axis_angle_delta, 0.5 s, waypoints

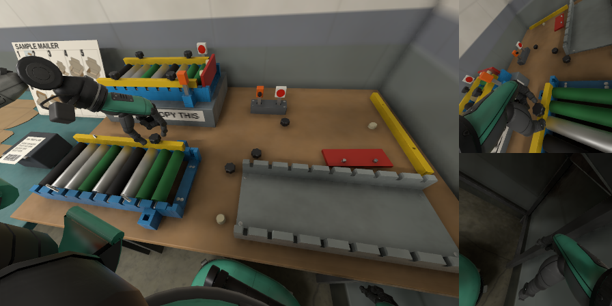R 224 -289 603, 0 0 -100, 100 0 0, 96, tips 15 -12 123, 21 106 124, 4 106 125, -13 107 122, -28 104 102. L 347 372 943, 0 0 -100, -81 59 0, 24, tips 15 -20 125, 15 -73 125, 7 -44 74, -10 -40 65, -21 -39 60. Base. Head 24 42. Camera 149 34 1248, 56 30 -77, 40 -91 -7

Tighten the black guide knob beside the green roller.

right position: 0.0 0.0 0.0; thumb: 0.0 0.0 0.0; index: 0.0 0.0 0.0; middle: 0.0 0.0 0.0; ring: 0.0 0.0 0.0
left position: 0.0 0.0 -0.3; gripper: 2.4; thumb: 0.0 0.0 0.0; index: 0.0 0.0 0.0; middle: 0.0 0.0 0.0; little: 0.0 0.0 0.0
base: 0.0 0.0 0.0
head: -0.1 -0.1
